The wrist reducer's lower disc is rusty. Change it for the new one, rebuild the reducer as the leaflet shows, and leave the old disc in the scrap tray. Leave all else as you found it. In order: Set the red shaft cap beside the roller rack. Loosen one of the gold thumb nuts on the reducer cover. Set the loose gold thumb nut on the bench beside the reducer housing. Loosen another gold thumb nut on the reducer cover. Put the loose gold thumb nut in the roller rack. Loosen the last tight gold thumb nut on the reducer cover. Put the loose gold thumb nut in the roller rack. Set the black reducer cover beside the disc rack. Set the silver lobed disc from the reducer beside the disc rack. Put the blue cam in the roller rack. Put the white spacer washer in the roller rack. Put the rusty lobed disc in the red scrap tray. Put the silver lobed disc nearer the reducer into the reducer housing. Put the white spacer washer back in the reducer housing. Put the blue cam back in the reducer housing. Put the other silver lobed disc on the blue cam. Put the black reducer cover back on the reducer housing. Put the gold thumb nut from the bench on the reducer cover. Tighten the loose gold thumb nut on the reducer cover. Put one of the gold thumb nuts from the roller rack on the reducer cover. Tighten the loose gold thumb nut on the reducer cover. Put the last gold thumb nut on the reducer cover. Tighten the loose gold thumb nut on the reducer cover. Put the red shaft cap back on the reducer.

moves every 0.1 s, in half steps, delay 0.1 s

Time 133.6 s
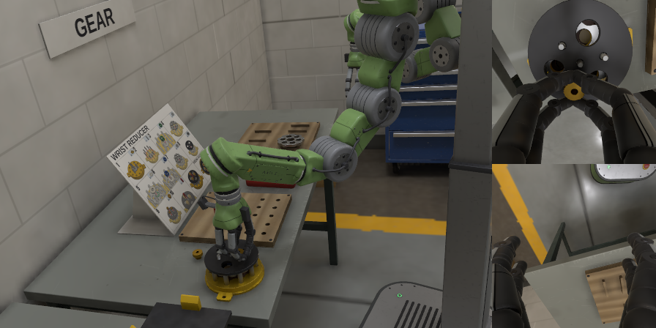C526 R588655699500600500446500416126t518426647i518574647m482574647r482426647e621621635 L470674483500600500555500584000t519503645i518496646m482493646r482505646e535636518

Lt499498498i500509495m500510495r500490495
L503492503500510500500t499506501i500498499m500500499r500501499
L503486503500552500500t499512502i500490500m500493500r500509500
L505478504499596502500t499512503i500489501m500492501r500510501
L506482502499614502500t499511502i500490500m500491501r500509500
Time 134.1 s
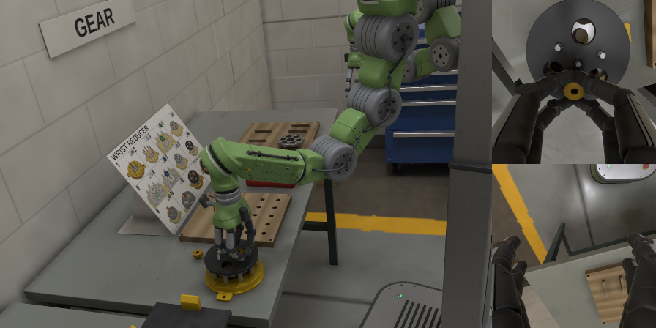C526 R588655698500600500446500416126t518426647i518574647m482574647r482426647e621621635 L470673483500600500575500566004t519510646i518490646m482490646r482510646e535635518

L504494501500616500500t500504501i500495501m500495501
L500500500501616498500t500501500i500499500m500498500r500501500
L501500498500618500500t500498500m500501500
L502500499500616500500m500501500
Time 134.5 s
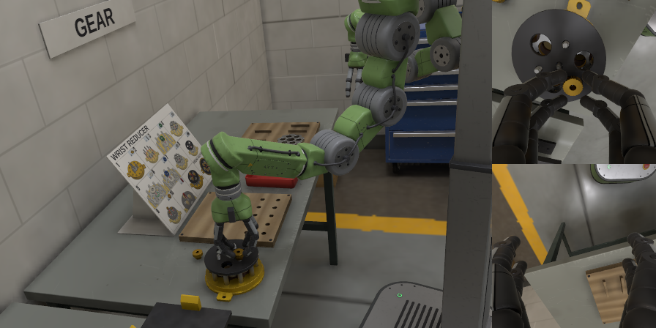C526 R589655699500600500446500416126t518426647i518574647m482574647r482426647e621621635 L470671484500600500599500483017t518517647i518484647m482484647r482516646e536631518

L504498501500616500500i500501500r500499500
L504498501500616500500
L502498501500616500500
L502498501500616500500
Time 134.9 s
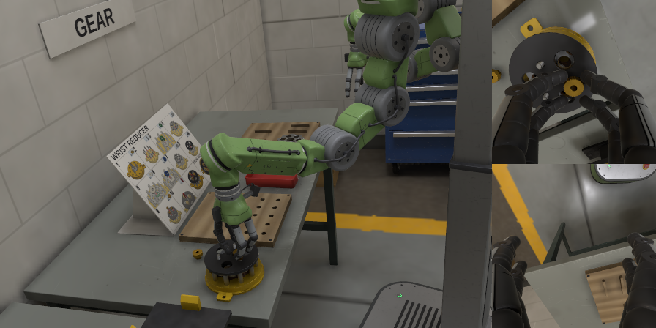C526 R588655699500600500446500416126t518426647i518574647m482574647r482426647e621621635 L471672484500600500549500413015t518515647i518485647m482485647r482515646e536628518

L502498501499618502500
L502498501499616502500
L504498501500616500500
L502496501498616499500
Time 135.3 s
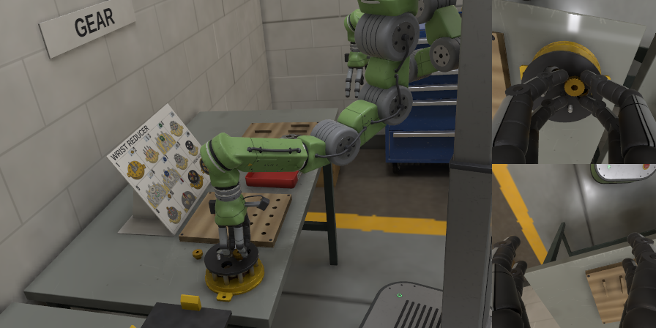C526 R588655699500600500446500416126t518426647i518574647m482574647r482426647e621621635 L470672484500600500462500407014t518515647i518485647m482485647r482515646e537625519

L502498501500616500500
L502498501500616500500
L502498499499616502500
L504498499499616502500
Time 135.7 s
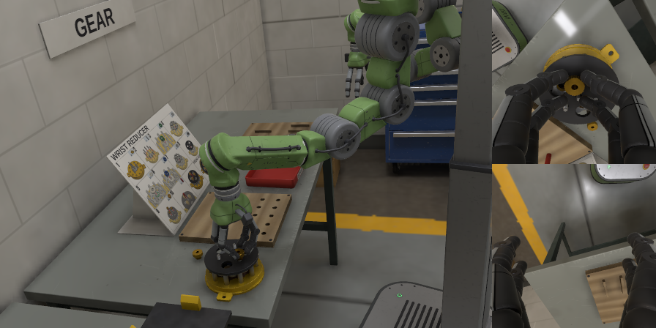C526 R588655699500600500446500416126t518426647i518574647m482574647r482426647e621621635 L470672484500600500404500471014t518515647i518485647m482485647r482515646e538621519

L504498501500616500500
L502498501500616500500
L502498501500616500500
L504498501500616500500
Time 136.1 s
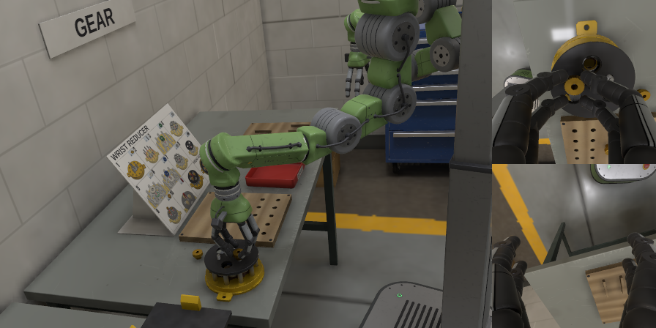C526 R588655699500600500446500416126t518426647i518574647m482574647r482426647e621621635 L470672484500600500412500547014t518515647i518485647m482485647r482515646e538618519

L502500501500616500500
L502508499499616502500
L502514501499608502500
L502510501500568500500
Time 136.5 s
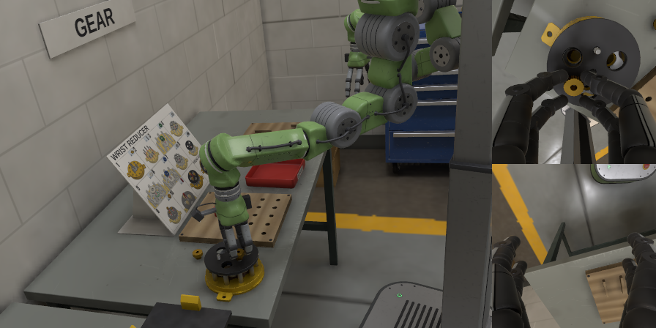C526 R588655699500600500446500416126t518426647i518574647m482574647r482426647e621621635 L470673484500600500491500600014t518515647i518485647m482485647r482515646e539614520

hold
hold
hold
L504500499t500494500i500505500m500505500r500495500
hold
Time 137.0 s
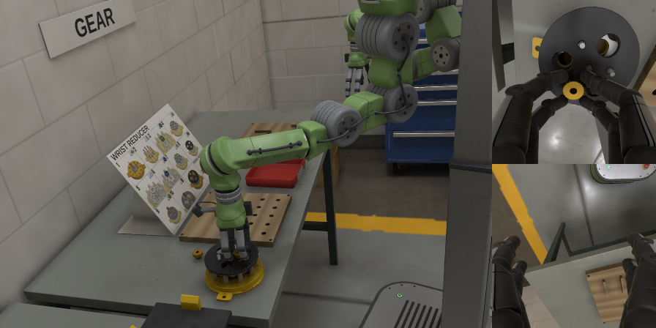C526 R588655699500600500446500416126t518426647i518574647m482574647r482426647e621621635 L470674484500600500510500599014t518515647i518485647m482485647r482515646e539614520

Lt500494500i500505500m500505500
Lt500499500i500506500m500505500r500495500
Lt500500499i500506500m500505500r500495500
L502500501500492500500i500507499m500506500r500495500
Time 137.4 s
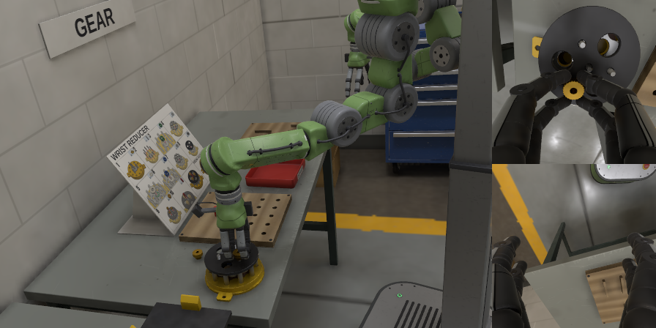C526 R588655699500600500446500416126t518426647i518574647m482574647r482426647e621621635 L470674484500600500510500599005t518511648i518489647m482490647r482509647e539614520

L502500501500452500500t500497499i500504498m500502499r500499499e500492500
L504498501500408500500t500492497i500509495m500507496r500493496
L504498501500386500500t500488496i500514493m500513493r500488494
L504498501500382500500t500487494i500517491m500516491r500485492
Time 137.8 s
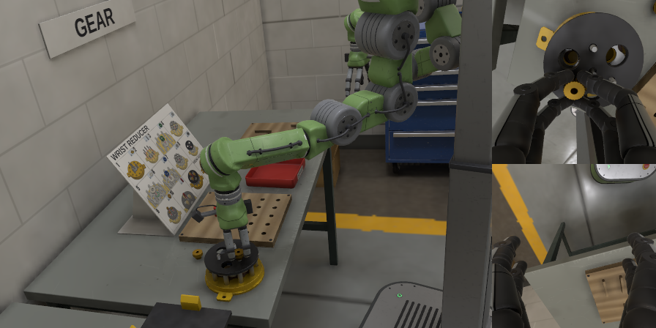C526 R588655698500600500446500416126t518426647i518574647m482574647r482426647e621621635 L470674483500600500464500593000t519509646i518493646m482493646r482507646e538615520

L504496501499384502500i500516492
L504496501499384502500
L502496501500384500500m500515493
L502496501500382500500
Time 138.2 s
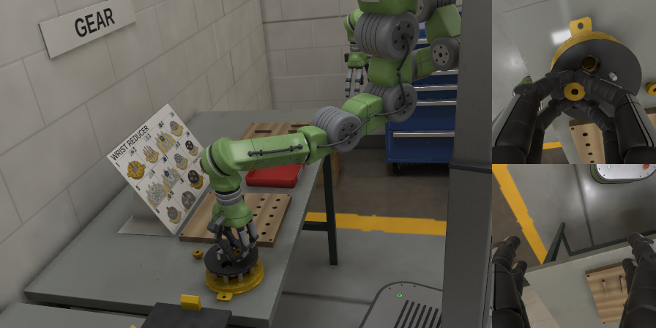C526 R588655699500600500446500416126t518426647i518574647m482574647r482426647e621621635 L471674483500600500409500541000t519507646i518494646m482494645r482506645e539618520

L502496501500382500500
L502496501500384500500
L502496501500384500500
L502496501500384500500
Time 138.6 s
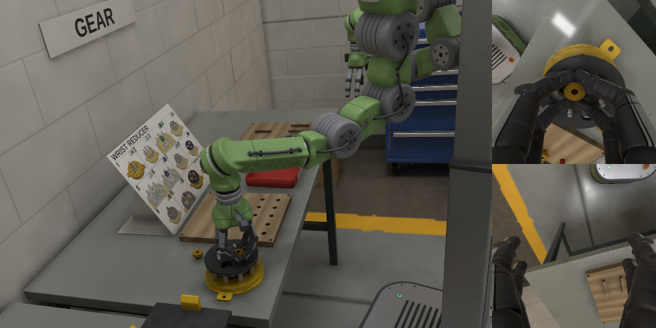C526 R588655699500600500446500416126t518426647i518574647m482574647r482426647e621621635 L470674484500600500411500454000t519506646i518494646m482494646r482506645e538622519

L502496499500384500500
L504496499500384500500
L504496499500382500500
L504496499500382500500
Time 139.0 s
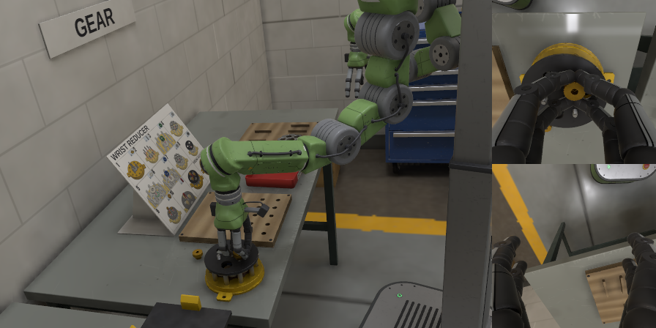C526 R588655699500600500446500416126t518426647i518574647m482574647r482426647e621621635 L470674484500600500491500400000t519506646i518494646m482494646r482506645e537627519

L504496499500384500500
L504496499500384500500
L504496499500384500500
L504496501500384500500
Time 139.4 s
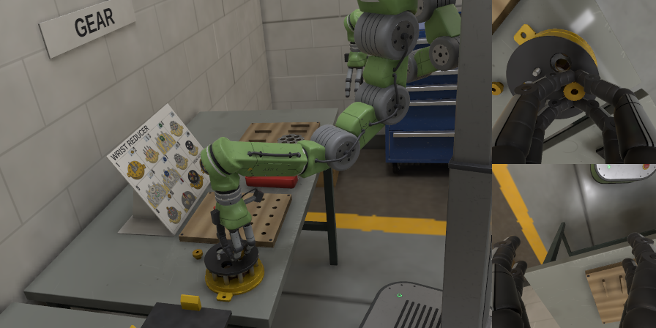C526 R588655699500600500446500416126t518426647i518574647m482574647r482426647e621621635 L470674484500600500564500423000t519506645i518494646m482494646r482506645e537630519

L504494501500382500500
L504494501502384501500
L504494501502384501500
L504492501500384500500
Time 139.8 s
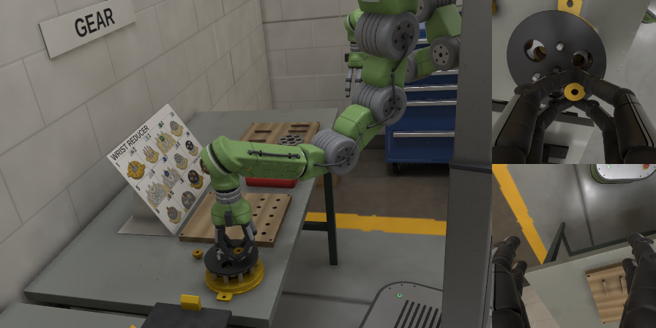C526 R588655699500600500446500416126t518426647i518574647m482574647r482426647e621621635 L470674483500600500600500501000t519506645i518494646m482494646r482506645e536633518

L504492501500384500500
L504494501500392500500
L502496501500434500500
L502496501500478500500
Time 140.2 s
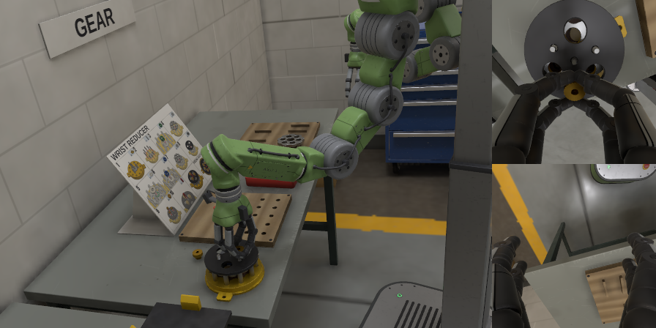C526 R588655699500600500446500416126t518426647i518574647m482574647r482426647e621621635 L471673484500600500564500577000t519506645i518494646m482494646r482506645e535635518

Lt499492497i500512494m500512494r500488495
L502498501500500500500t499494497i500510495m500510495r500491496
hold
hold
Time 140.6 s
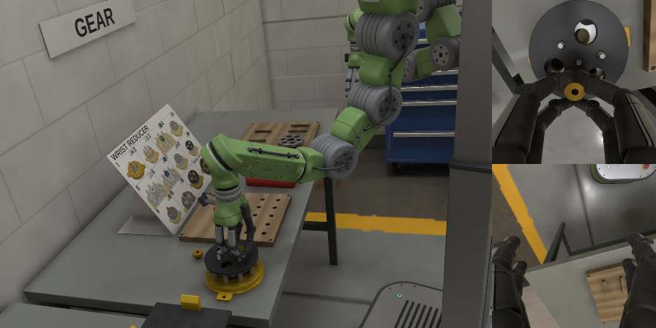C526 R588655699500600500446500416126t518426647i518574647m482574647r482426647e621621635 L470673484500600500555500583000t519507646i518494646m482494646r482506646e535635518

hold
hold
L504496501
hold
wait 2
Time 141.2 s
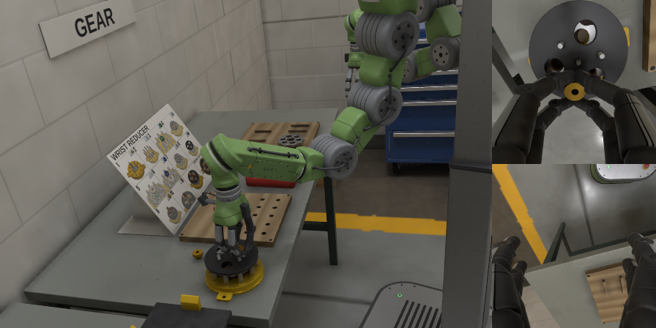C526 R588655699500600500446500416126t518426647i518574647m482574647r482426647e621621635 L471672484500600500556500583000t519507646i518494646m482494646r482506646e535635518

L502494501
L501488502499504502500
L497480512499518502500
L491472524500538500500
L481476544500564500500
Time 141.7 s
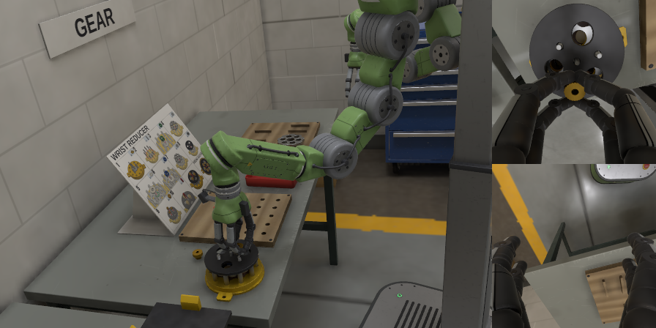C526 R588655699500600500446500416126t518426647i518574647m482574647r482426647e621621635 L470669485499600500564501577000t519507646i518494646m482494646r482506646e534633519

L473486559500584500500t499493497i500511495m500511495r500489495
L467492565500598500500t499492496i500513494m500512494r500488494
L465498569500604500500t499490496i500514493m500514493r500486493
L465500571500604500500i500515493m500515493r500485493
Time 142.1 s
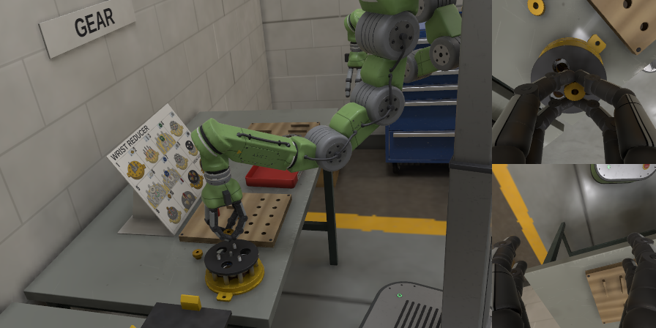C526 R588655699500600500446500416126t518426647i518574647m482574647r482426647e621621635 L464667496500600500595500531000t519507646i518494646m482494646r482506646e532630522

L465498569500604500500
L465498569502606501500
L467500570502606501500t499490495
L465498569499604502500
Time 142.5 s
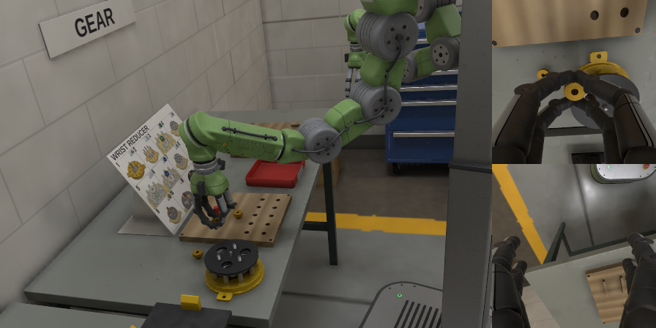C526 R588655699500600500446500416126t518426647i518574647m482574647r482426647e621621635 L456667512500600500588500453000t519506646i518494646m482494646r482506645e527627528

L465498569499604502500
L465500571501606502500
L467504570501604502500
L469520564499598502500
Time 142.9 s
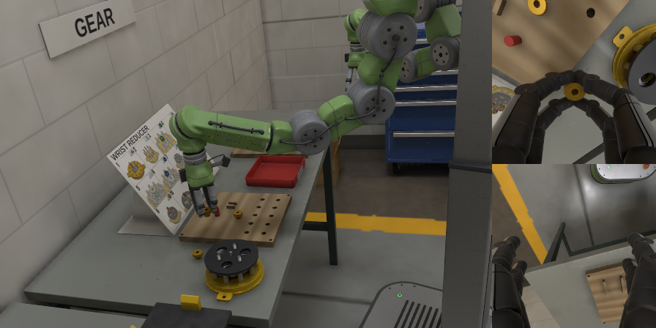C526 R588655699500600500446500416126t518426647i518574647m482574647r482426647e621621635 L447668528500600500526500403000t519506646i518494646m482494646r482506645e522623534

L471540556499586502500
L484566533502550501500
L497582510501516502500
L502566499
